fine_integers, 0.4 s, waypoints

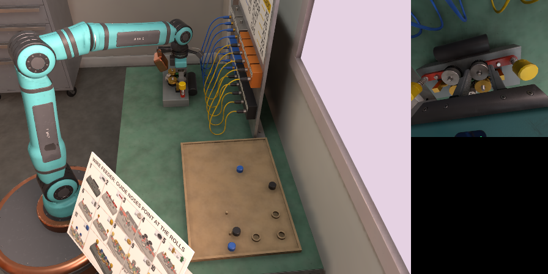R 679 97 77, 1 0 -100, -37 -93 0, 39. Base. Camera 192 -1101 1018, 32 63 -71, 90 -44 2
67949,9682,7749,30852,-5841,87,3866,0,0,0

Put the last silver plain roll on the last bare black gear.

67904,9658,7722,30846,-5841,64,5366,-5,9,1
